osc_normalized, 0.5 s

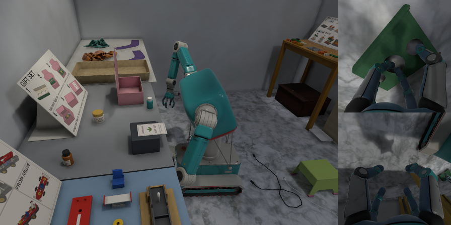R 278 -450 388, 10 18 -98, 47 86 20, 66, tips 0 -40 123, 39 0 124, 0 39 123, -40 0 123. L 437 353 44, 6 -2 -100, 44 90 1, 111, tips 0 63 123, 9 0 124, 0 -61 123, -8 0 123. Base. Camera 388 1199 1365, -6 -84 -54, -100 5 3

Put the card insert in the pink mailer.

[0.000, 0.000, 0.003, 0.000, 0.000, 0.000, -0.04, 0.000, 0.000, 0.000, 0.000, 0.000, 0.000, 0.000, 0.000, 0.000, 0.000, 0.000, 0.000, -0.001, 0.000, -0.075, 0.000, 0.000, 0.000, -0.77, 0.000, 0.000, 0.000, 0.000, 0.000, 0.000, 0.000, 0.000, 0.000, 0.000, 0.000, 0.000, 0.000, 0.000, 0.000]
